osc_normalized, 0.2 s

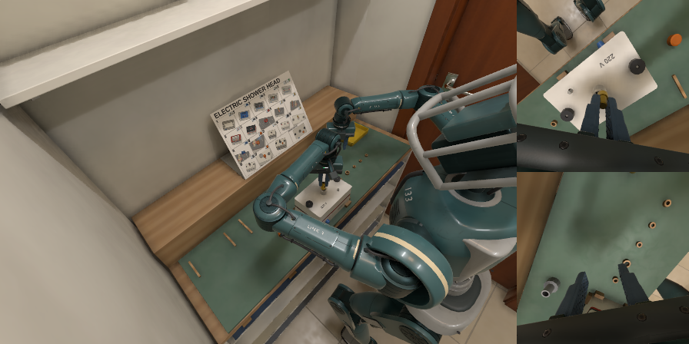R 498 -214 144, 0 0 -100, -75 -66 0, 45. L 393 23 193, -1 0 -100, 77 64 0, 10. Base. Camera 48 534 936, 56 -38 -74, -66 -74 -13

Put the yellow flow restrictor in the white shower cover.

[0.000, 0.000, 0.000, 0.000, 0.000, 0.000, 0.18, 0.014, -0.043, -0.063, 0.000, 0.000, 0.000, 1.00, 0.000, 0.000, 0.000]
